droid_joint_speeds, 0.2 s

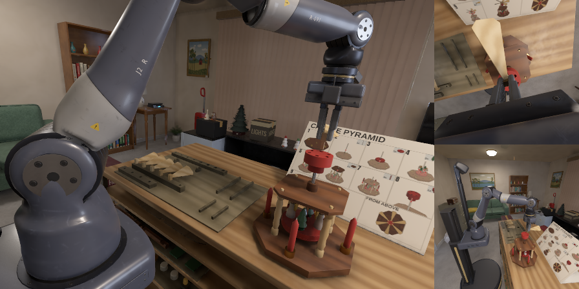R joints 32 37 57 0 86 -33, 511 -280 1173, 0 0 -100, 2 -100 0, 11. Torso joints 589. Base. Camera -52 -377 1287, 77 57 -30, 61 -79 7

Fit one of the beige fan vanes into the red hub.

[-0.01, 0.01, 0.04, 0.00, -0.05, -0.01, 0.91, 0.000, 0.000, 0.000, 0.00]
